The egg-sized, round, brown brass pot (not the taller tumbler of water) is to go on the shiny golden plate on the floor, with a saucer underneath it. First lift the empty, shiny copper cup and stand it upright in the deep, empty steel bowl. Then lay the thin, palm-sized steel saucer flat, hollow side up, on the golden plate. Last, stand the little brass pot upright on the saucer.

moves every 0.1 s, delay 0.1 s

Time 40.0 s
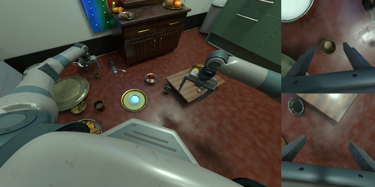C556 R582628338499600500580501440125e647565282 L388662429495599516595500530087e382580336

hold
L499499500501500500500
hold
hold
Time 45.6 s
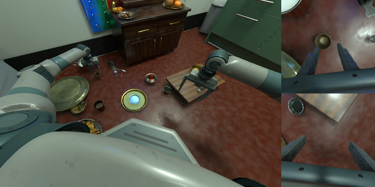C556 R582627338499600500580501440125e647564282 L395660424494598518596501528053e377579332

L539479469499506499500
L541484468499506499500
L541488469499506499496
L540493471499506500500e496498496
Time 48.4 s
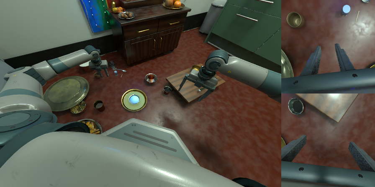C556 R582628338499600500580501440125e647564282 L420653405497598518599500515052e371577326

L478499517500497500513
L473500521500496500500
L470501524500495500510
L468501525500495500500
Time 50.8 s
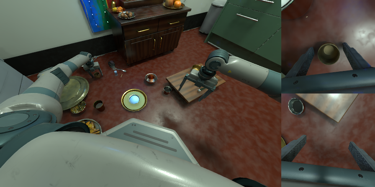C556 R582627337499600500580501440125e647564282 L388678430494598516595500531085e389587337

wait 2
L500499500500500500460
L500499500500500500460
L501498500500500500460
L500498499500500500460
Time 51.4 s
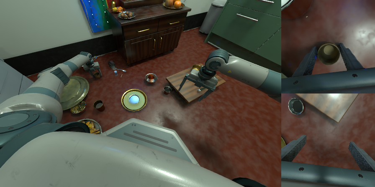C556 R582627338499600500580501440125e647564282 L388678430494598516595500531052e389587338

L500498499501500500490
L500498500501500500490
L500498500501500500490
L501498500500500500500
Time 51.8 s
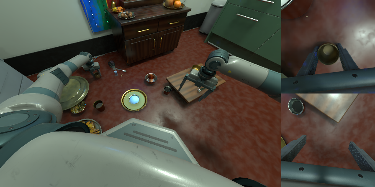C556 R582627337499600500580501440125e647564282 L388678430494598517595500531052e389587337

hold
hold
L500498500
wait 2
L500497500
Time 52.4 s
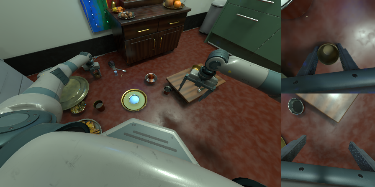C556 R582627337499600500580500440125e647564282 L388678430494598517595500531052e389587337

L500496500
L500494500
L500493500
L500492500
L500491500
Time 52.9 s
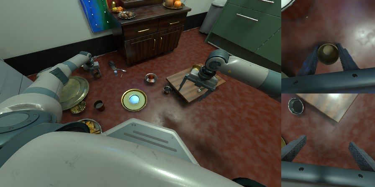C556 R582627337499600500580501440125e647564282 L388677430494598517595500531052e388587337

L500491499
L500491499
hold
hold
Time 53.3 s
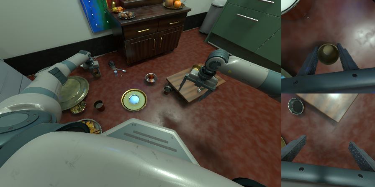C556 R582627337499600500580500440125e647564282 L388675430494598517595500531052e387586337

hold
hold
L500498500
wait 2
L503497498
L505495496500501500500
L510492492
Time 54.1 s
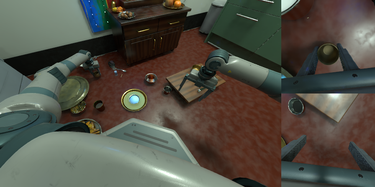C556 R582627337499600500580500440125e647564282 L388674430494598517595500531052e387586337

L514490489500502500500
L520488486500502500500e486494491
L523487483500503500500
L526487480500504500500
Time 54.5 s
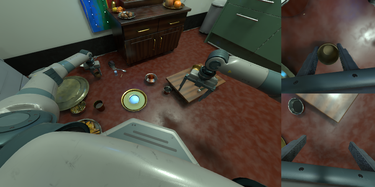C556 R582627337499600500580501440125e647564282 L393672426494598517596501529052e383585334

L527490479499504499500
L528492479499504499500
L528494480499504499500
L529495480500504500500
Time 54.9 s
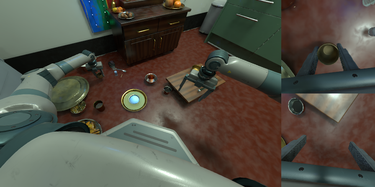C556 R582628338499600500580501440125e647564282 L401669420495598517597500525052e378583330

L529497479500504500500
L529498479500504500500
L529497480500505500500
L529496480500505499500
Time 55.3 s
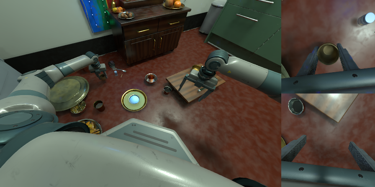C556 R582628338499600500580501440125e647564282 L411669413496598517598501521052e376584328

L530496479499505499500
L530497479499505500500
L530498479500505500500e501501501
L530498480500505500500
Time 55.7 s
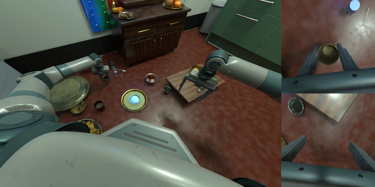C556 R582628338499600500580501440125e647564282 L420668407497598517599500515052e375584327

L530498480500505500500
L530497480500505500500
L530498480500505500500
L530498480500505500500
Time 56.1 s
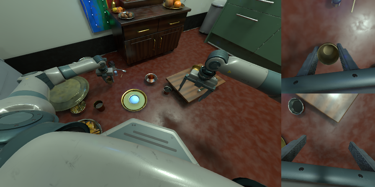C556 R582628338499600500580500440125e647564282 L430668400498598518599501510052e375585327

L530498480500505499500
L530498480500505499500
L529498480499505500500
L529499479499505500500
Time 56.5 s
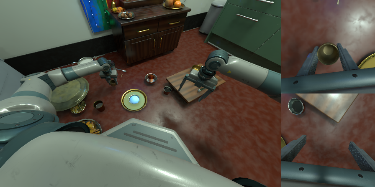C556 R582628338499600500580501440125e647564282 L439668394499598518600500505052e376586327

L530499479499505500500
L529499479500504500500
L529499479500504500500
L529500479500504500500e510507505
